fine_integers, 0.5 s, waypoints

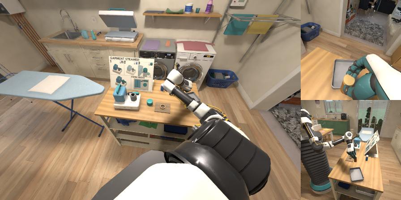R 353 -614 164, 31 -29 -91, -68 -73 0, 20, tips 15 29 124, 23 65 126, 6 63 124, -10 43 56, -22 42 51. Base. Head -38 49. Camera 51 -54 696, 52 -40 -76, -61 -79 0
35343,-61370,16368,27226,-10661,6061,2005,1524,2903,12403,2289,6525,12564,620,6290,12402,-1031,4326,5565,-2209,4201,5073,0,0,0,-6598,8569

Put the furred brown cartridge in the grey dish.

32594,-65165,11926,27198,-10736,6039,560,1920,5222,11596,2170,4977,12055,528,5547,12045,-1068,4277,5535,-2166,4200,5063,3,-2,1,-6593,8569
